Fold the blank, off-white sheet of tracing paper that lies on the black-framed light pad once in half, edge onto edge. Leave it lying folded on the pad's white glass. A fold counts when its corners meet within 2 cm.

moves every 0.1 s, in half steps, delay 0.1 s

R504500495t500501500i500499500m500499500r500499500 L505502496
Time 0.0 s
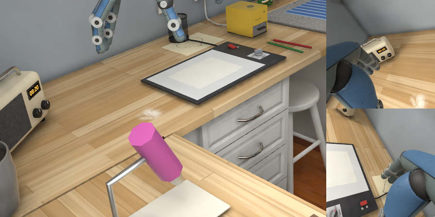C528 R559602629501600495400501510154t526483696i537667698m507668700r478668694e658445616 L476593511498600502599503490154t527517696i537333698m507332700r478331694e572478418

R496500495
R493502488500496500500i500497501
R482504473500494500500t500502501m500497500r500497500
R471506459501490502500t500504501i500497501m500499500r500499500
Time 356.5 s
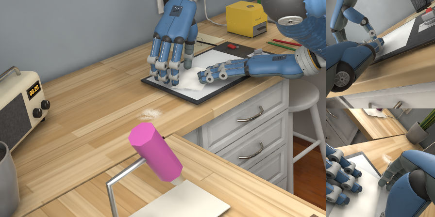C528 R494643577493600501455498411097t526513698i537636699m507635700r478636694e585490607 L547672562460590515584543466046t593335619i547271654m508255662r469269655e560559463

hold
Rt501494500i500505500m500503500r500503500
R504510502501502502500
Rt501497500
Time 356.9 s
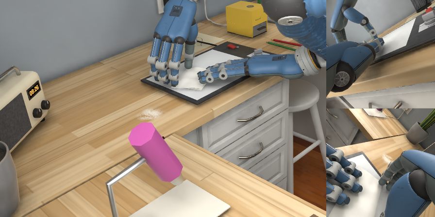C528 R494643577493600501455498411103t526509698i537640700m507637700r478638694e585490607 L547672562460590515584543466046t593335619i547271654m508255662r469269655e560559463

hold
Rt501499500i500502500
hold
Rt501500501
hold
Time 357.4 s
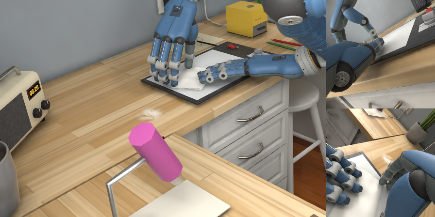C528 R494643577493600501455498411105t526509698i537640700m507638699r478639694e585490608 L547672562460590515584543466046t593335619i547271654m508255662r469269655e560559463

Rt501502500i500499500m500499500r500495500
R504510502t500508500i500496500m500498500
Rt501515500i500492501m500496500
Rt501522499i500488500m500495499
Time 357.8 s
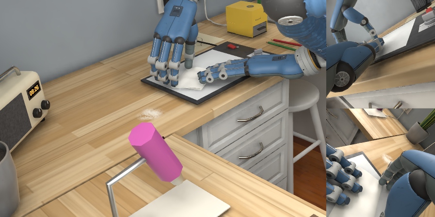C528 R494643577493600502455498411102t526510698i537640700m507636700r478634694e585490607 L547672562460590515584543466046t593335619i547271654m508255662r469269655e560559463

R504510502500502500500t501518499i500489500r500499500
Rt501510500m500496500r500496500
R505510504t501504500i500493500m500495500r500492500
Rt501501500
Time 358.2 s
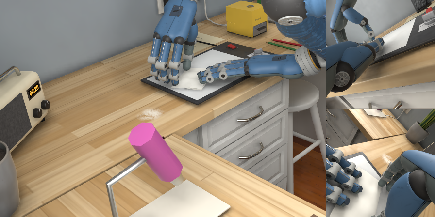C528 R494643577493600501454498411082t526524698i537633700m507631699r478630694e585490607 L547672562460590515584543466046t593335619i547271654m508255662r469269655e560559463

Rm500497500r500494500
Rt501500500
Rt501500500i500496500r500497500
hold
Rt501499500
hold
Ri500497500r500501500
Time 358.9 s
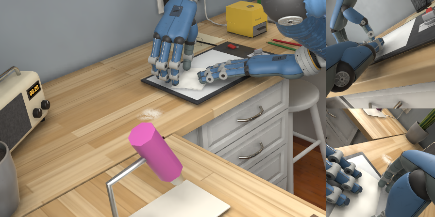C528 R494643577493600501454498411081t526523697i537631700m507628699r478624694e585490608 L547672562460590515584543466046t593335619i547271654m508255662r469269655e560559463

Rt501498500i500498500m500501500r500504500
Rt501497501i500499500m500502501r500507500
hold
R505508504t501496500r500504500
R505506504t501495500i501498500m500501500
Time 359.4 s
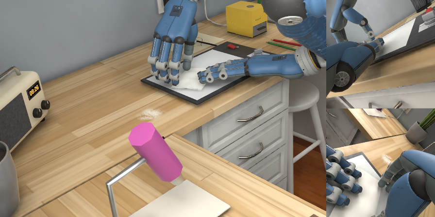C528 R494643577493600501454498411082t526523698i537631700m507630700r478630694e585490607 L547672562460590515584543466046t593335619i547271654m508255662r469269655e560559463

R505502504t501495500
R505498504t501496500
R505494504i500498500
R504490502i500498500 L503498498
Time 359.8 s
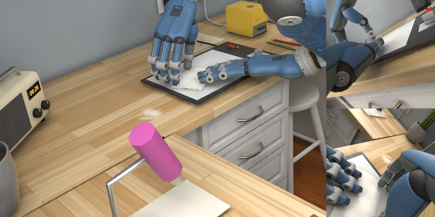C528 R495643577493600501454498411086t527518698i537631700m507630700r478631694e586490608 L547673562460590515584543466046t593335619i547271654m508255662r469269655e560560463

R504484502t500501500 L504494499
R503480500i500501500 L506492498
R501478502i500501500 L506488498
R501478502 L506486498
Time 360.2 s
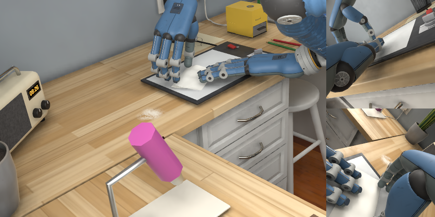C528 R495641577493600501454498411086t527518698i537630700m507630700r478631694e586488607 L548672562460590515584543466046t593335619i547271654m508255663r469269655e560559463

R501480502 L503484498
R503482500 L504486499
L504490499
R503492500
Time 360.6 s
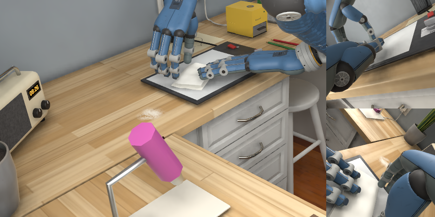C528 R495637577493600501454498411086t527518698i537630700m507630700r478631694e587486606 L548669562460590516584543466046t593335619i547271654m508255663r469269655e560557462

hold
L503500498
R501500502
hold
hold
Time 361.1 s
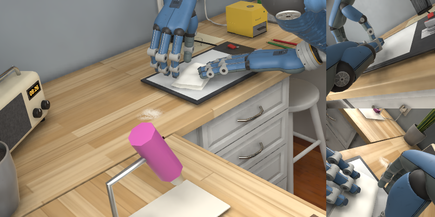C528 R495637578493600501454498411086t527518698i537630700m507630700r478631694e588485605 L548668562460590515584543466046t593335619i547271654m508255663r469269655e560556462

hold
R503496500m500501500r500501500
R503492500t500498500i500503500m500503500r500503500 L503500498
R503484500 L503496498
R502478503t500497500i500504500m500503500r500504500 L506492498
R502470506t500496500i500504500m500504500r500504500e472528476 L506488498
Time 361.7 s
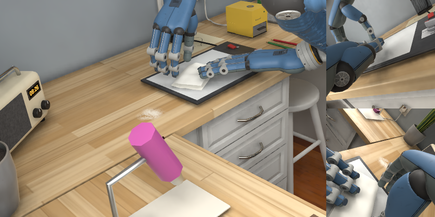C528 R495636578493600501454498411089t527517698i537632700m507633700r478633694e588484605 L548668562460590515584543466046t593335619i547271654m508255663r469269655e560556462

R503466510 L509486498
R504462515t500494500i500506500m500506500r500506500 L510484497
R504462522t500497500i500503500m500503500r500503500 L514482495
R505464526t500492500i500508500m500508500r501508500 L515482493
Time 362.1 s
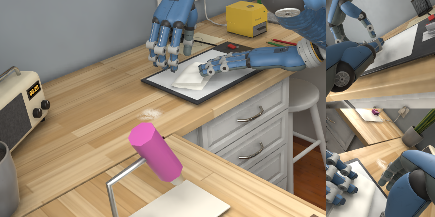C528 R495631579493600501454498411098t527513698i537637700m507637700r477637694e590481605 L549666562460590516584543466046t593335619i547271654m508255663r469269655e559555462

R508468534t500497500i500502500m500503500r501503500 L517482492
R508470544t500490500i500509500m500509500r500509500 L520484493e493502480
R513474553t500497500i500502500m500502500r500502500 L524484492
R513478563t500489500i500510500m500510500r500510500e475540507 L526486491
